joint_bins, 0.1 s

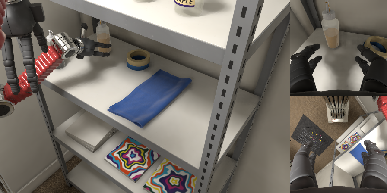R joints 119 15 -79 103 121 -100 3, 338 14 1323, 0 0 -100, 0 100 0, 126, tips 18 -74 147, 18 74 147, -18 74 147, -18 -74 147. L joints 5 11 18 122 -29 -82 124, 449 557 1036, 44 75 -50, 85 -52 -3, 96, tips 19 56 146, 18 -56 147, -18 -56 147, -18 56 147. Torso joints 547. Camera 516 -510 1669, 10 74 -66, 99 -13 0

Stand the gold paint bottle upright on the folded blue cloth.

128 128 128 128 128 128 128 255 128 128 128 128 128 128 128 128 128 128 128 128 128 130 133 125 131 131 128 195 128 128 128 128 128 128 128 128 128 128 128 128 128
